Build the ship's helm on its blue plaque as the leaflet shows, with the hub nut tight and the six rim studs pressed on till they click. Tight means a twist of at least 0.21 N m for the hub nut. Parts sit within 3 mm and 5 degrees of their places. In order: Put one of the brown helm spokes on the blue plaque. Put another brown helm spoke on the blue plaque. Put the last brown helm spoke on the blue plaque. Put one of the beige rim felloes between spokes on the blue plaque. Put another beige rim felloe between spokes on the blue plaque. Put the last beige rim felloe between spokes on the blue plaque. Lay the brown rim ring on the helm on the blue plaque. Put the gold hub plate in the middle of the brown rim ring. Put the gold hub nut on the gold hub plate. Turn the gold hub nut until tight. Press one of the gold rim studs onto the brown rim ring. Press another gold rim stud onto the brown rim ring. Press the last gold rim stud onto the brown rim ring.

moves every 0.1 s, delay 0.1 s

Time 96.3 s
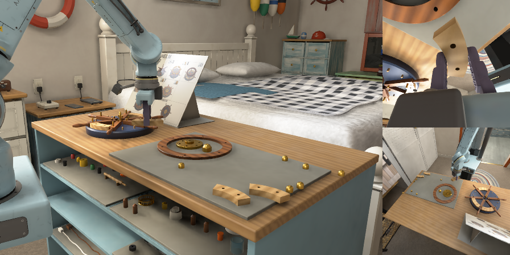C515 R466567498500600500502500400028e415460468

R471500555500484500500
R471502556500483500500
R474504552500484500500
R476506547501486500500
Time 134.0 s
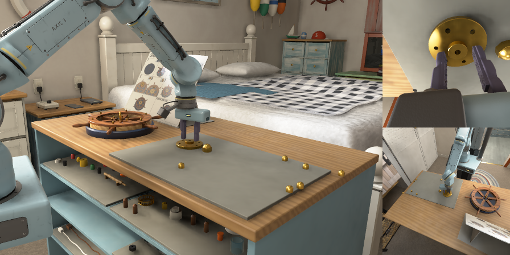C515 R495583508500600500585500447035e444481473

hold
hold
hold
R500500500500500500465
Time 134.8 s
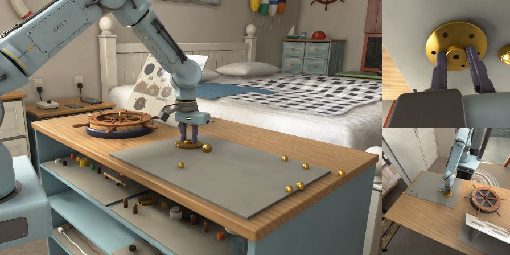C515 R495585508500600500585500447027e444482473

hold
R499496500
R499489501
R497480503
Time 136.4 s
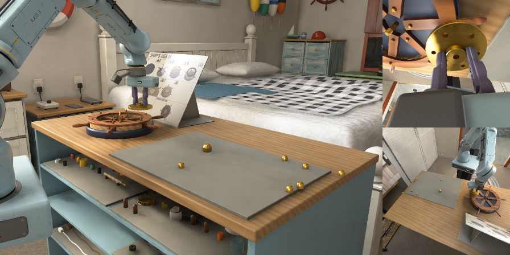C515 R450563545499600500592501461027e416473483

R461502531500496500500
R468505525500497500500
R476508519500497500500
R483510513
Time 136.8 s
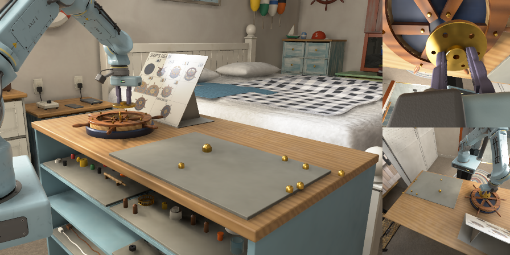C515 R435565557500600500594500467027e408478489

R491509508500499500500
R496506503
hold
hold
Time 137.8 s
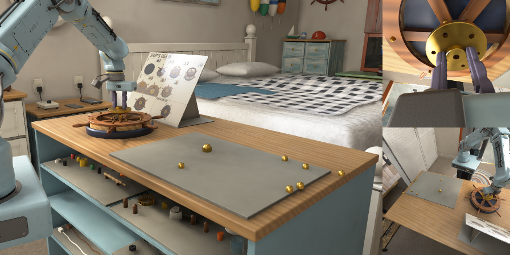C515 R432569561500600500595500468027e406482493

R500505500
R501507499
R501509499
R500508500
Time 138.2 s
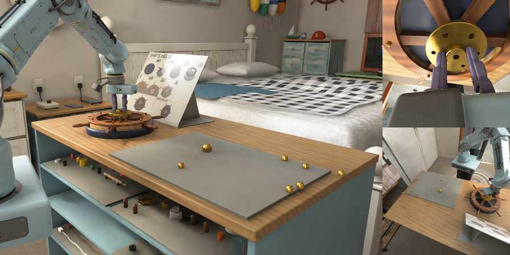C515 R432573560500600500595500468027e406483494

R500507500
R500508500
R500510500
R500512500
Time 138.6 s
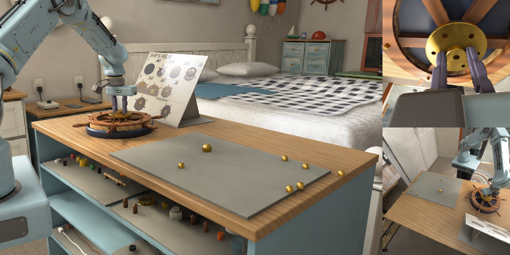C515 R432573561501600500595499468027e406484494

R500513500
R500514500
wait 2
R500508500
R500502500
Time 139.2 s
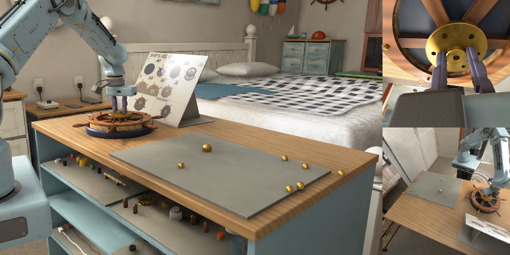C515 R432574561501600500595499468027e406484494

R500499500
R500497500
hold
R500497500
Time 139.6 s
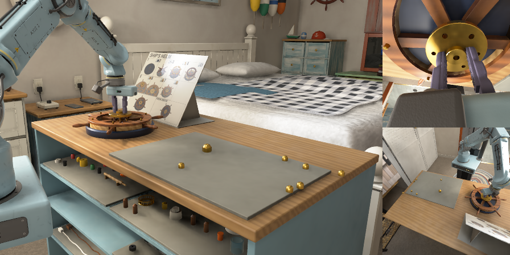C515 R432573561500600500595500468027e407484494

hold
hold
R500499500501501500500
R500499500501502501500
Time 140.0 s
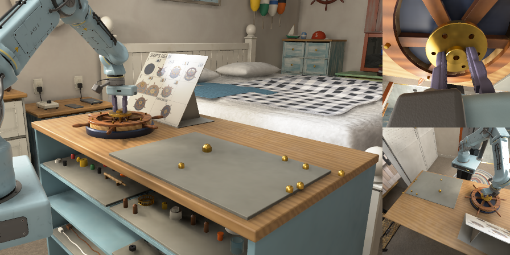C515 R432573561500600500595500468027e407484494

hold
hold
R499500500
R499502500
R500503500
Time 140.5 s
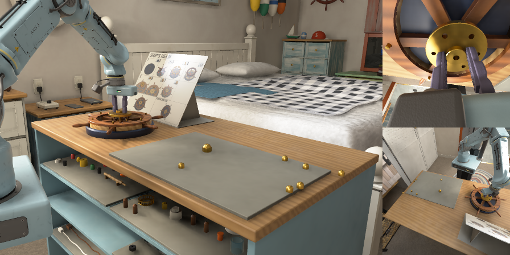C515 R432573561499600501594501467027e407483494

R500504500
R500504500
R500504500
R500503500
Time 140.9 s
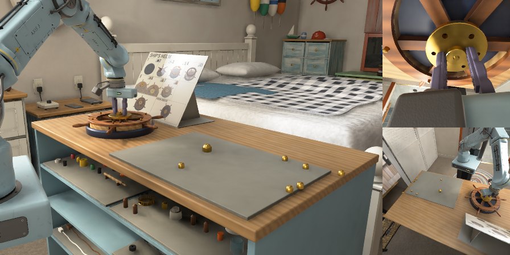C515 R432575561499600501594501467027e407484494

R500503500
R500503500
R500502500
hold
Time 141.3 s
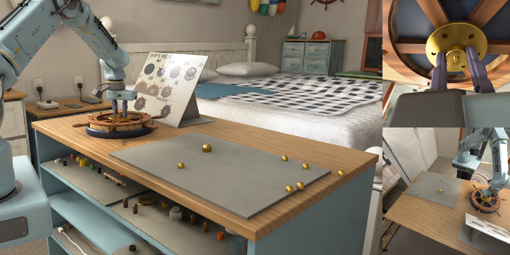C515 R432577561499600501594501467027e407485495

hold
R500500500501500500514
R500500500501500500508
hold
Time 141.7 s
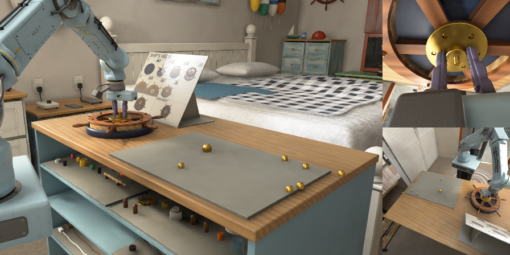C515 R432577561499600502594501467031e407485495

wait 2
R499500500
R499499500
R499492501
R500486500e495494497
R505483495
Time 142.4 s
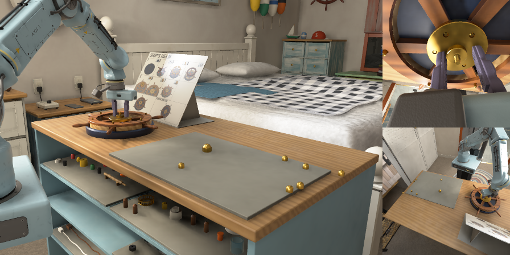C515 R431577561499600501594501467035e407485495

R513485489
R524487480499501500500
R532490473
R540492466500501500500
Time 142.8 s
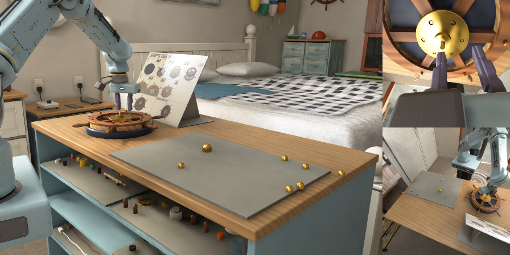C515 R437570556500600501594501466035e409480491

R545494461500501500500
R548497459
R549499458500501500500
R548500459
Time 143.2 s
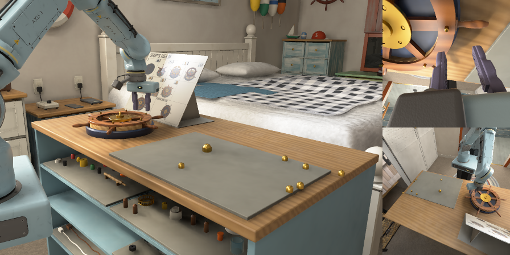C515 R456567539500600501594501465035e419473482

R549500458499501500500
R548501458499501500500
R548503458e524500484
R548505458500502500500
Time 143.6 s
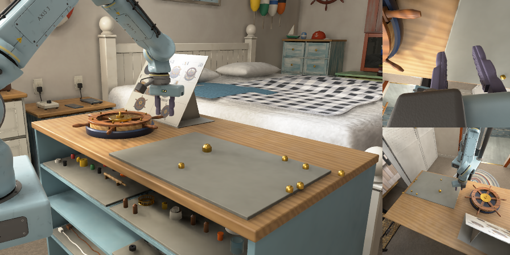C515 R477567521500600501593501464035e430471473

R547507460
R543509463
R538511468
R530513475499501499500
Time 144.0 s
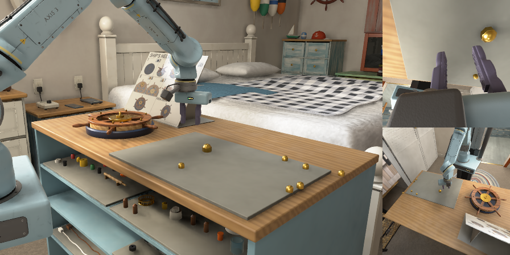C515 R494570505499600501593501462035e442473466

R522514481
R513513488
R507511494
R502506498
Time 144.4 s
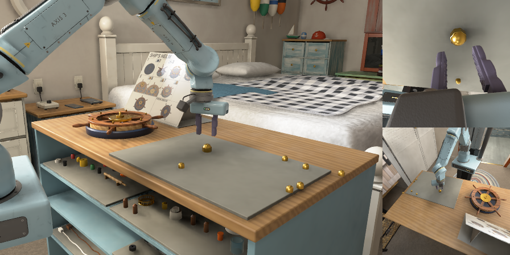C515 R507576494500600500592500461035e450477463

hold
hold
hold
R500507501500502501500
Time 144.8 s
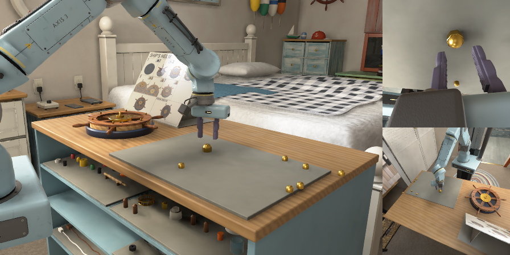C515 R507577494500600500592500461035e451478463

R501514502501504501500
R501519502
R500518500
R500515500
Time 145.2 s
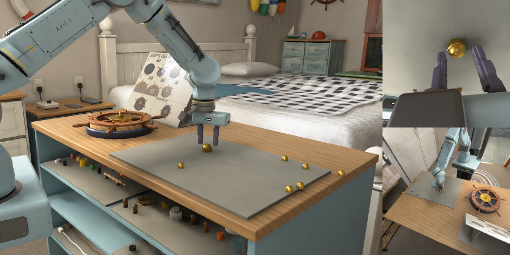C515 R507584494499600501591501458035e453481464

R500509500
R500504500
hold
hold
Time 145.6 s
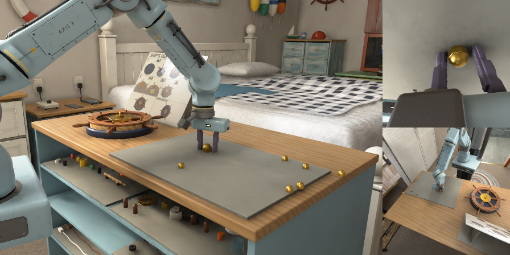C515 R507587494499600501591501458035e454483465

hold
R500500500500501500465
hold
hold
hold
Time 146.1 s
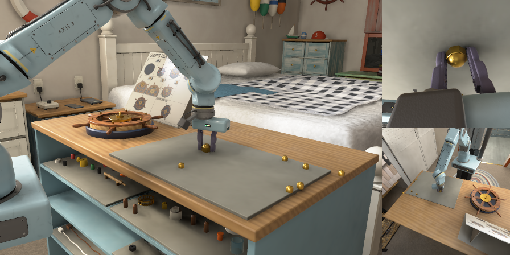C515 R508587494499600501590501457028e454483465

hold
hold
R500496500
R499488500500499500500
R495480503500496500500
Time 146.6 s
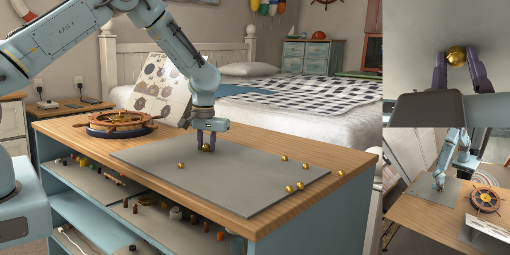C515 R507586494499600501590501457027e454483465

R489475509500492500500
R481474517500486500500
R470474525500479500500
R462477531500474500500
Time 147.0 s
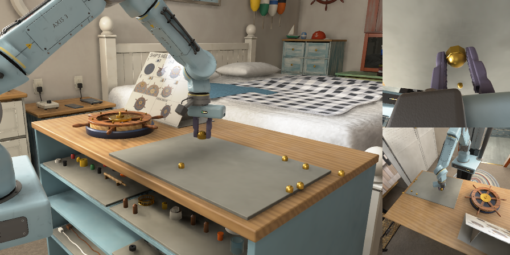C515 R503576498500600501595501469027e449476463

R457480535500470500500
R456484537500469500500
R454487538500468500500e477493511
R454490537500468500500
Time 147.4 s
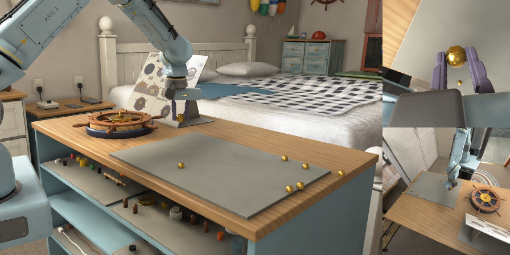C515 R488569511500600501600500506027e439470465

R454492538500468500500
R455494537500469500500
R455496537500469500500
R455497537500468500500
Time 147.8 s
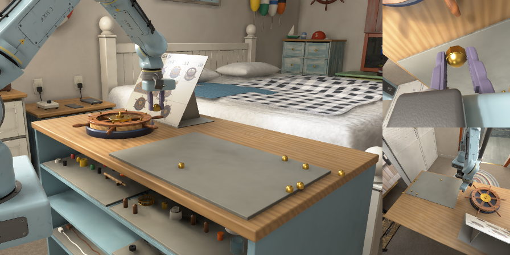C515 R465564530500600500582500557027e431469471

R456499536500469501500
R457502534500471501500
R461505532500473500500
R468508526500478500500
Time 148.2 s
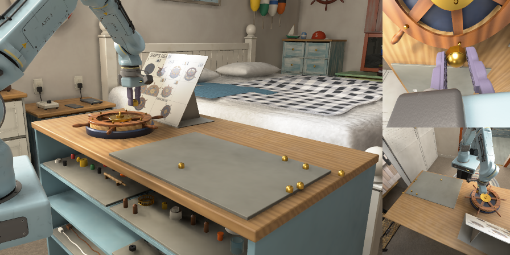C515 R448564544500600500552500586027e426473478

R475511520501483500500
R484511514501488500500
R491510507500493500500
R496508503
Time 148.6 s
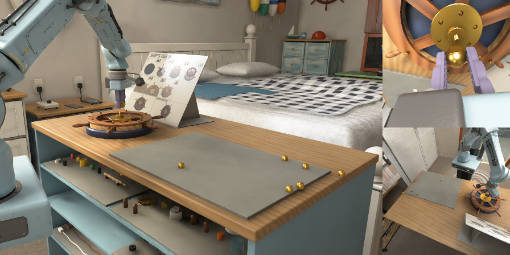C515 R435568555500600500521500598027e423479485

hold
hold
hold
R501502500501500500500
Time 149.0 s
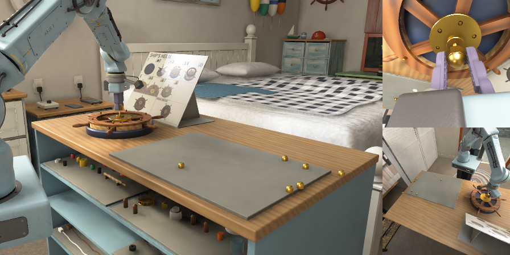C515 R434570556500600500519500598027e423480486

R501504501
R501504501
R500503500
R500503499
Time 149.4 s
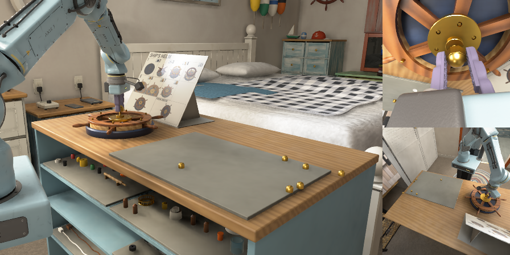C515 R434572556500600501519499598027e423481486

R500504500
R500504500
R500503500
R500502500
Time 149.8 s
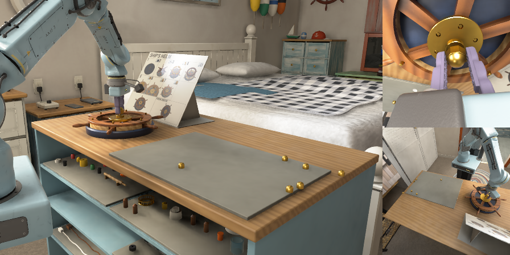C515 R434573556500600501519499598027e423481487

R500502500
hold
hold
R499501501500508500500
R498501501500518500500
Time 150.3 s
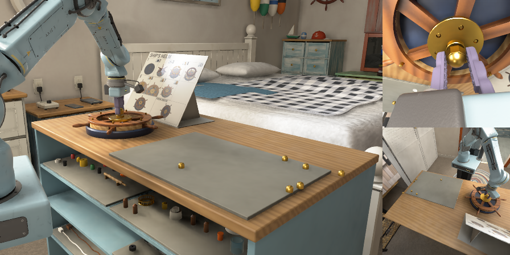C515 R434574556500600501520499598027e423481487

R497501502500528500500
R497501503500537500500
R496501504500545499500
R497501505500549499500e478502509
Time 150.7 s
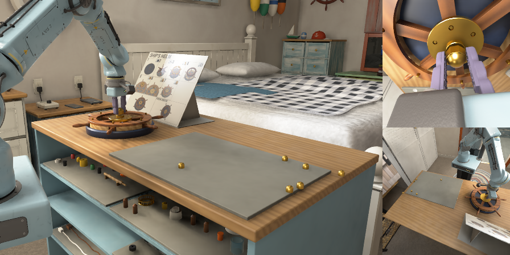C515 R433574557500600500563500578027e419481488

R498501506500551499500
R499501507500553499500
R500501507500553499500
R501501507500552499500
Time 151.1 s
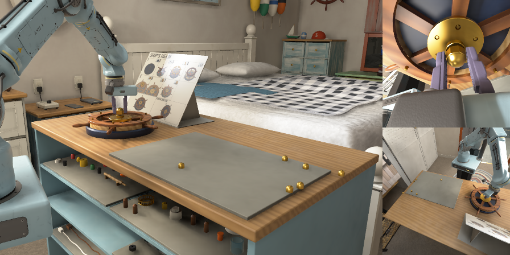C515 R431574559500600500599500511027e411482492

R503501506500552499500
R504501506500553499500
R505501505500553499500
R506501504500552498500
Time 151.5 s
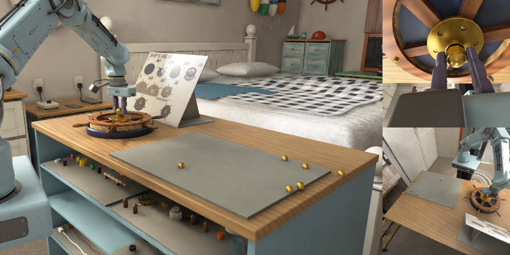C515 R432574562499600499578500437027e405485496

R506501503500552498500
R507501502500552499500
R507501501500552499500
R507501500500552499500e485511508
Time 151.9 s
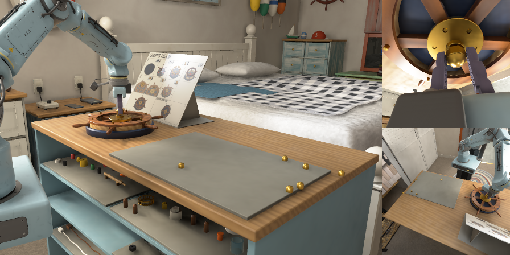C515 R435574563499600500510500401027e400489498

R507501498500552499500
R506501497500551499500
R505501496500551500500
R505501495500553499500
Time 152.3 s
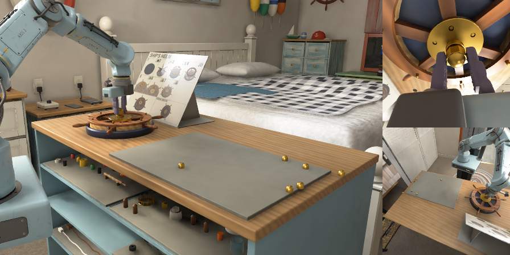C515 R437574562499600500437499423027e394492501

R503501495500552499500
R502501494500551499500
R501501494500547499500
R500500495500541499500
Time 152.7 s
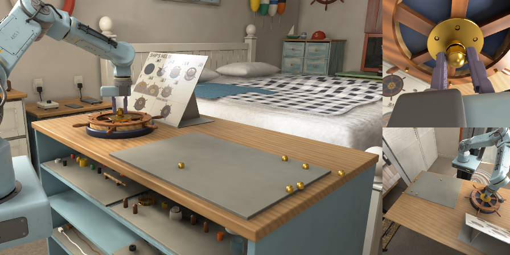C515 R438574559499600500401499489027e388496503

R500500496500532499500e486510504
R500500497500522499500
R500500499500512499500
hold
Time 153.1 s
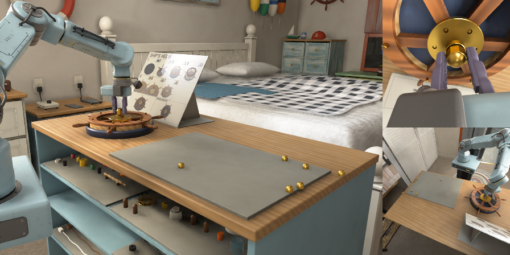C515 R438574558499600501405499532027e382499504

hold
R501501500500500500514
R501501500500500500507
hold
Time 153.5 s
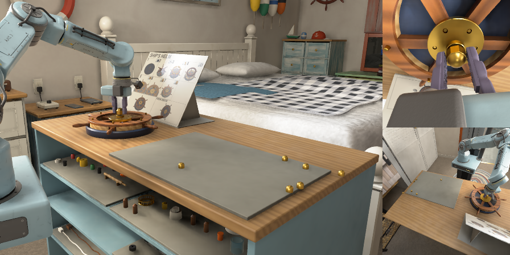C515 R438574558499600501406498533031e382500505

R499500500
hold
R501499501500500499500
R502498501500498499500
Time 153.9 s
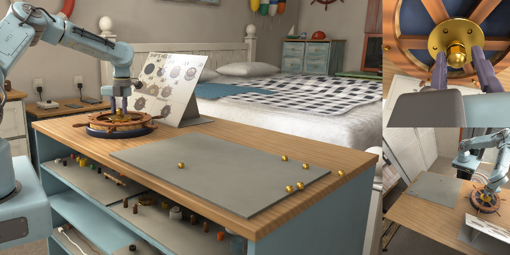C515 R438574558499600501406499533034e382500505

R502499502499491499500
R502500503499482500500
R501500504500471501500
R500500505500461501500
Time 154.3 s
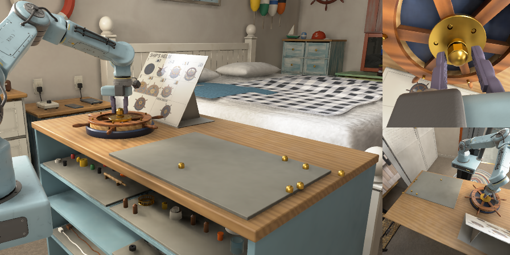C515 R439574559500600500401500514034e384499504

R499500506500453500500
R497500507500448500500
R496500506500446501500
R496499506500446501500
